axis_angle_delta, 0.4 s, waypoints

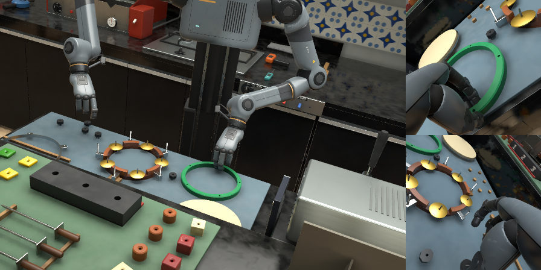R 358 -393 123, -1 0 -100, 87 50 -1, 36, tips 17 11 113, 27 82 114, 6 44 75, -13 40 67. L 377 88 27, 0 1 -100, -97 26 0, 8, tips 16 -33 123, 24 -58 124, 6 -57 124, -13 -40 64. Base. Camera 1632 66 815, -88 -4 -48, -12 98 14

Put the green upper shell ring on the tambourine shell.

right position: 0.0 0.0 0.0; thumb: 0.0 0.0 -0.1; index: 0.0 0.1 0.0; middle: 0.0 0.0 0.0; ring: 0.0 0.1 -0.1
left position: -0.1 -0.1 3.7; rotation: -0.31 -0.95 -0.01 6.9; gripper: 0.0; thumb: 0.3 -2.3 -0.8; index: -0.1 1.2 -0.5; middle: 0.0 1.2 -0.6; ring: 0.0 0.0 -0.5
base: 0.0 0.0 0.0
